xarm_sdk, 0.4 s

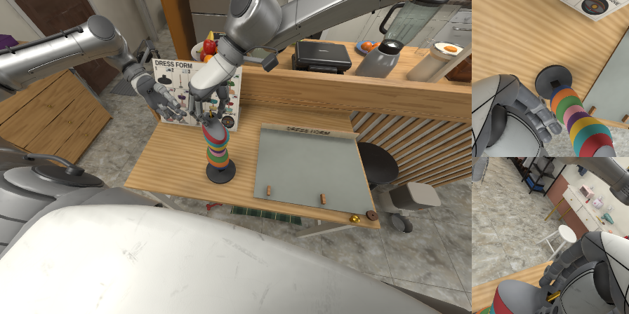R 405 184 339, 1 4 -100, -68 73 2, 27, tips 15 30 136, 26 72 137, 7 75 138, -11 43 72. L 432 314 300, -35 -93 -10, -7 -8 99, 27, tips 14 -24 135, 25 -68 137, 7 -66 137, -11 -43 72. Base. Camera 120 25 655, 49 16 -86, 31 -95 0
right.set_servo_cartesian([404.8, 184.4, 339.4, 178.9, 1.8, -136.9])
right.set_gripper_position(223)
right.move_thumb(15.1, 30.2, 135.7)
right.move_index(26.5, 72.2, 136.7)
right.move_middle(7.1, 75.1, 137.9)
right.move_ring(-10.7, 43.2, 71.8)
left.set_servo_cartesian([431.6, 314.5, 299.7, 95.8, -2.2, -20.6])
left.set_gripper_position(220)
left.move_thumb(14.1, -23.8, 134.7)
left.move_index(24.9, -67.6, 136.6)
left.move_middle(6.5, -66.1, 136.7)
left.move_ring(-10.7, -43.4, 71.6)
base.move(0.0, 0.0, 0.0)

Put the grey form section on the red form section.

right.set_servo_cartesian([404.8, 183.3, 336.8, 178.9, 1.9, -136.9])
right.set_gripper_position(203)
right.move_thumb(14.1, 22.2, 134.7)
right.move_index(26.5, 80.2, 136.7)
right.move_middle(7.1, 83.1, 137.9)
right.move_ring(-10.6, 43.3, 71.1)
left.set_servo_cartesian([431.3, 314.5, 299.8, 95.8, -2.2, -20.6])
left.set_gripper_position(221)
left.move_thumb(13.8, -24.0, 134.7)
left.move_index(24.9, -67.1, 136.6)
left.move_middle(6.5, -65.9, 136.6)
left.move_ring(-11.2, -43.4, 71.5)
base.move(0.1, -0.1, 0.0)
